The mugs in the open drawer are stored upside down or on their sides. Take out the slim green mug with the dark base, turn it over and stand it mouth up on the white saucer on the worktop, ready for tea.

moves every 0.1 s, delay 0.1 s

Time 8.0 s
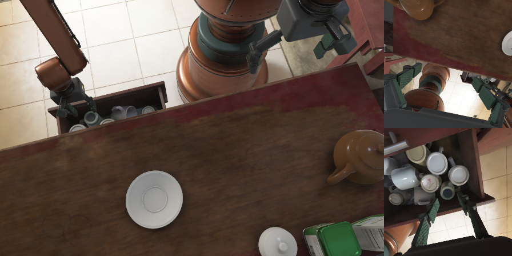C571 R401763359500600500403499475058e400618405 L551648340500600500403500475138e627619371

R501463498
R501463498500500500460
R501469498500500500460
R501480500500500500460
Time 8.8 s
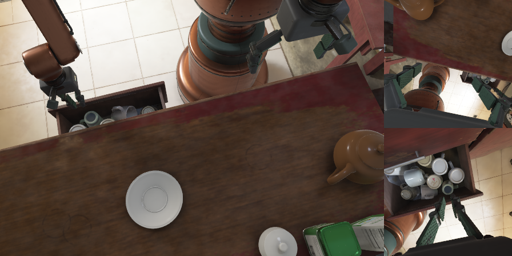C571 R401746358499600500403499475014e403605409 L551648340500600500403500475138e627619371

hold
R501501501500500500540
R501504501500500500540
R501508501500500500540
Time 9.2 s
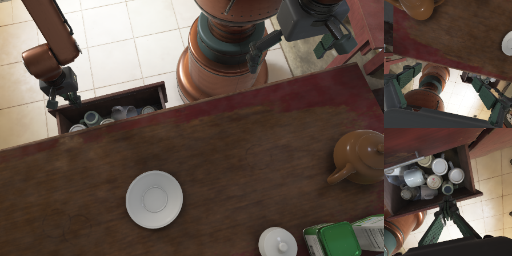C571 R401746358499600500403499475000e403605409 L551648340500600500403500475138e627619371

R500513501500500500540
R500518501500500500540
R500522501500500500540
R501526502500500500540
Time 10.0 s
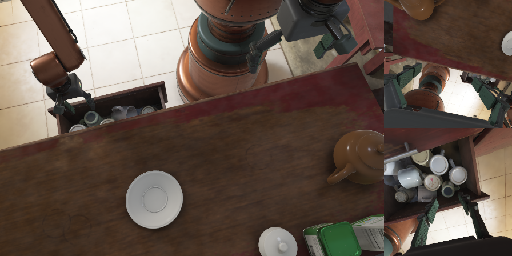C571 R402757358500600500403500475067e401615406 L551648340500600500403500475138e627619371

R500528502
R500529502
R500529501
R501529500
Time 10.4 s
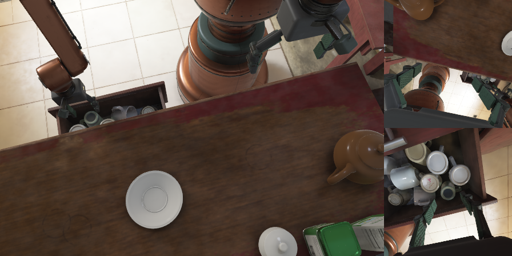C571 R401766359500600500403500475074e400622404 L551648340500600500403500475138e627619371

R500528500
R500527500
R500527500
R500524500
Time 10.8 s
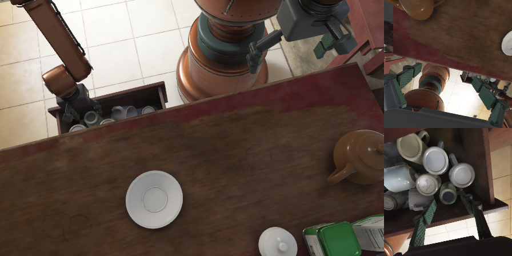C571 R402775359500600500403500475074e400630402 L551648340500600500403500475138e627619371

R500520501
R500515500
R500510500
hold
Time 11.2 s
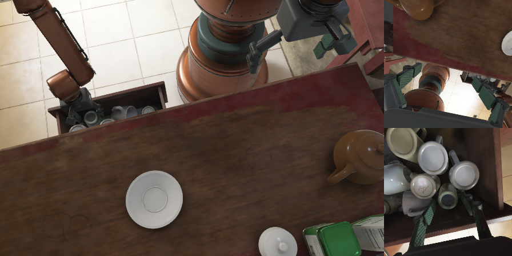C571 R401781359500600500403500475074e400637401 L551648340500600500403500475138e627619371

R500502500
hold
hold
hold
hold
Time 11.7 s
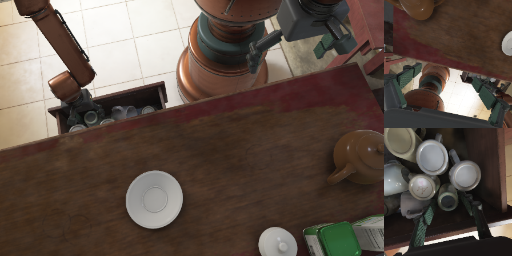C571 R402783359500600500403500475074e400638401 L551648340500600500403500475138e627619371

R500500501500500500460
R500499501500500500460
R500499501500500500460
R500499500500500500460
R500500500500500500460
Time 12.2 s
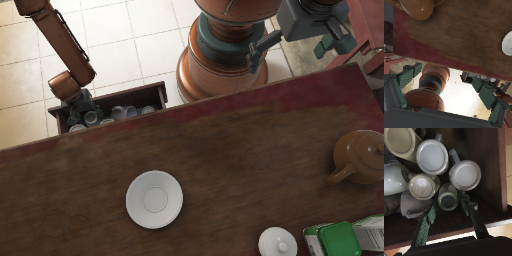C571 R402783359500600500403500475057e400638401 L551648340500600500403500475138e627619371

R500500500500500500490
R501500500500500500490
R501500500500500500490
hold
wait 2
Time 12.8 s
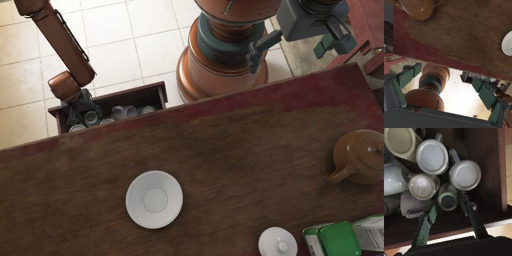C571 R402783359500600500403500475057e400638401 L551648340500600500403500475138e627619371

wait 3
R500499500
R500498500
R500496500
R500494500
R500492500
R500491500
R500492500
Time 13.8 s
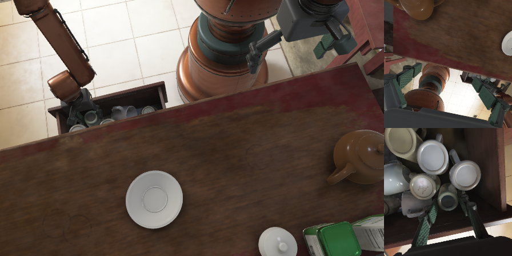C571 R402783359500600500403500475057e400637401 L551648340500600500403500475138e627619371

R500493500
R500495500
hold
hold
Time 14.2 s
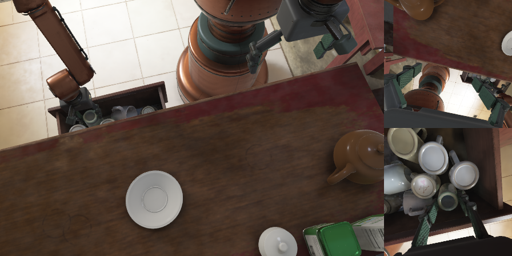C571 R402781359500600500403500475057e400635402 L551648340500600500403500475138e627619371

hold
R500498500
R500497500
R500494500
R500492500
R500488500
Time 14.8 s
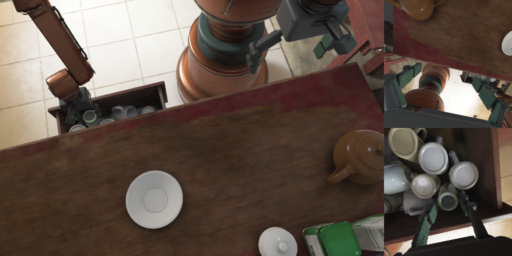C571 R401780359500600500403500475057e400635402 L551648340500600500403500475138e627619371

R500486500
R500484500
R501483500
R501481500
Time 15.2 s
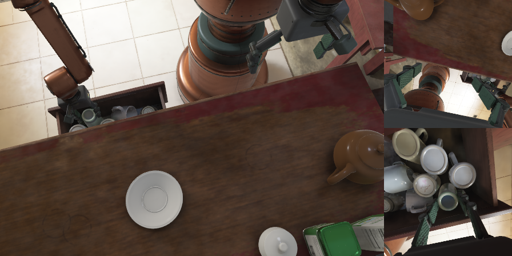C571 R401777359500600500403500475057e400632402 L551648340500600500403500475138e627619371

R500480500
R500480501
R500481501
R500481501
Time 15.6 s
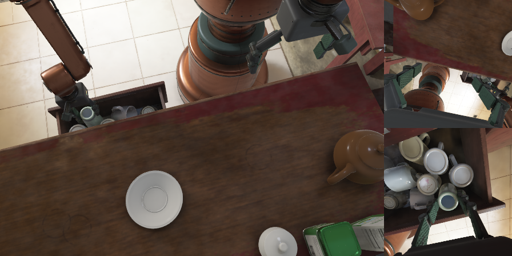C571 R401771359500600500403500475057e400627403 L551648340500600500403500475138e627619371

R501481500
R500482500
R500483500
R500485500
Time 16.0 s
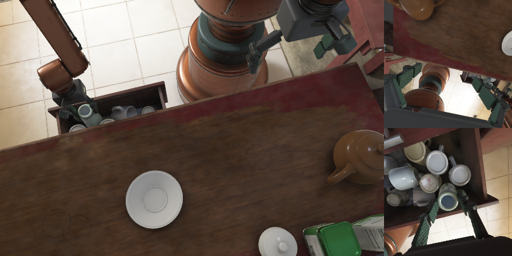C571 R401767359500600500403500475057e400622404 L551648340500600500403500475138e627619371

R500487500
R500490500
R500493500
R501496500
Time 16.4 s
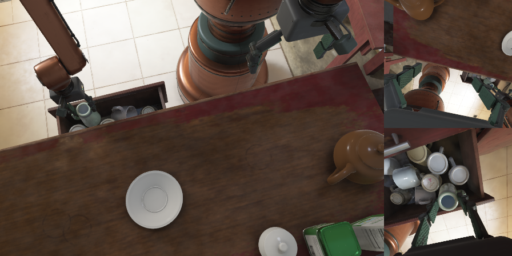C571 R401762359500600500403500475057e400618405 L551648340500600500403500475138e627619371

hold
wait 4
R501498501
hold
hold
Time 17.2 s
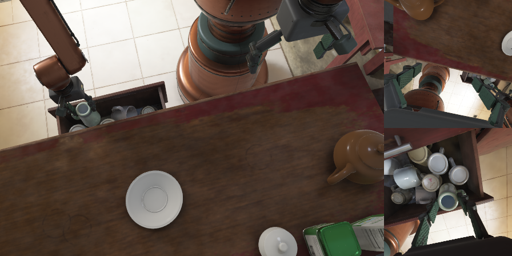C571 R401761359500600500403500475057e400618405 L551648340500600500403500475138e627619371

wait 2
R500497500
R500496500
R500493500
R501490499
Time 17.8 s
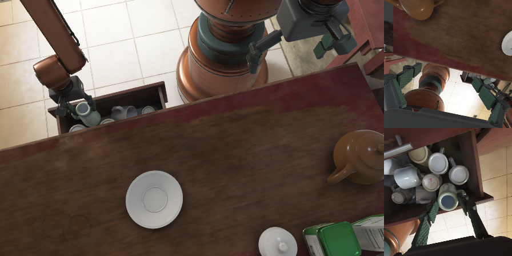C571 R402761359500600500403500475057e400617405 L551648340500600500403500475138e627619371

R501486499
R501482499
R501479499
R501477500
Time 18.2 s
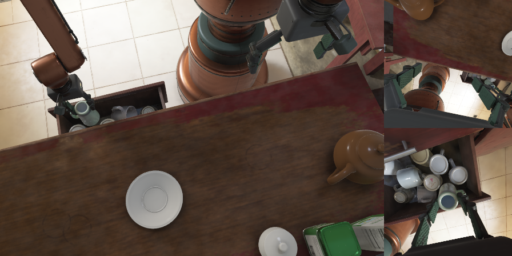C571 R402757358500600500403500475057e401615406 L551648340500600500403500475138e627619371

R501476499
R501476499
R501476498
R502475498
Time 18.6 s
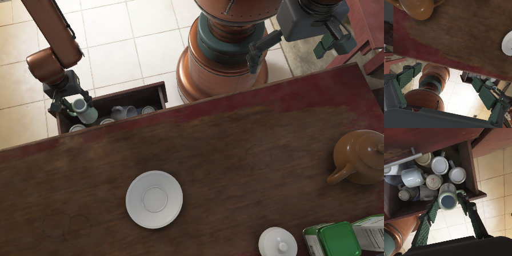C571 R402750358500600500403500475057e402609407 L551648340500600500403500475138e627619371

R502474499
R504473499500500499500
R505471499 L500500500500499501500e500497500
R507469498501500498500 L498501500501498502500e502493501
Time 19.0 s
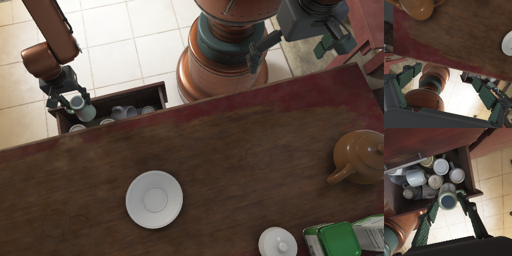C571 R403743358500600500403500475057e403603409 L551648340500600500403500475138e627619371

R508467497501500497500 L496502499502497503500e504491502
R509465497501500497500 L494504498503495505497e505492502
R509463497501500496500 L491505497504493507500e508492503
R511461496501500496500 L488507496505490509500e508491503
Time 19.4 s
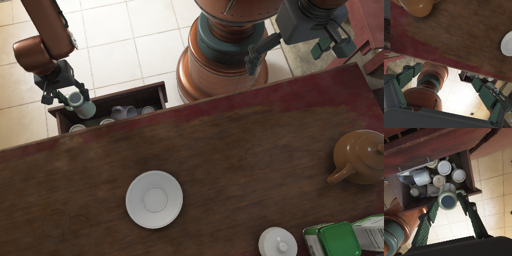C571 R405733357503600501403503475057e405597412 L550649339497600502404498472137e628617371

R512459496501500496500e506482515 L486508495506488510500e509491503
R513458495501500496500 L484509494507487512496e509494503
R513458496501500496500 L483510494507486513500e509500502
R514458496501500495500 L483509494507486513497
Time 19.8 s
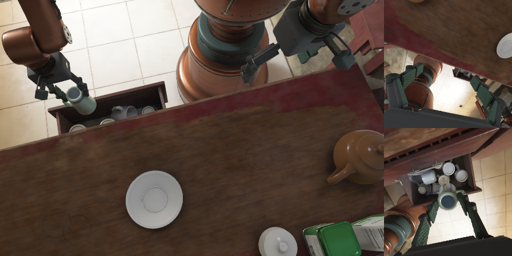C571 R408721356507600502403507475057e407591416 L545651338486599508409490460131e630614372

R514457495501500495500 L483510494507486513500
R515457495502500495500 L483510494507486513500
R514457496502500495500 L483510494507486513500
R515457495501500495500 L482510494507486513495
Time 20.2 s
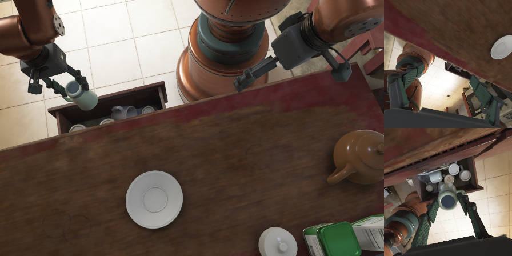C571 R412708354512599503404512475057e409586421 L540655336472595512418482446129e632617372

R514458496501500495500 L483510494507486513500
R515458495501500495500 L482510494507486513496
R515460494501500495500 L483510494507486513500
R516461492502500494500 L483510493507486513500
